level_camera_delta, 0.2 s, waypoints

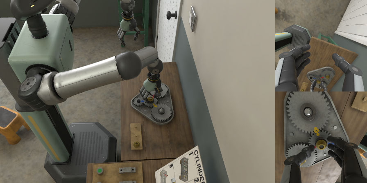R 64 1031 785, -6 100 -3, -92 -6 -38, 36, tips 0 -28 145, 23 25 147, 0 26 147, -23 26 147. L -59 900 1116, 0 100 0, 94 0 33, 60, tips 0 40 145, 23 -38 147, 0 -38 147, -23 -38 147. Base. Camera 1093, -1 78 62, 100 1 0

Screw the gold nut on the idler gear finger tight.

R499501500500448500499t500500500i500500500m500500500r500500500 L500500500500500500499t500500500i500500500m500500500r500500500 B500500500
